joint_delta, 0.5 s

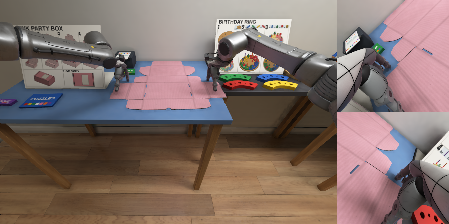R joints 81 50 -65 62 -106 68 -150, 794 -222 823, -10 0 -99, 99 1 -10, 73, tips 9 -10 133, 16 112 134, 7 47 80, -11 43 72. L joints 104 55 -111 87 90 -42 48, 790 233 824, -11 1 -99, -98 16 11, 74, tips 9 10 133, 16 -112 134, 7 -47 81, -11 -43 72. Torso joints 500. Base. Head 0 41. Camera 141 0 1206, 75 0 -66, 0 -100 0

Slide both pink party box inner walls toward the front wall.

R497505499513498500508500t500501500i500500500m500500500r500501500 L500505497511491503510499t500500500i500501501m500500501r500500500 B500500500
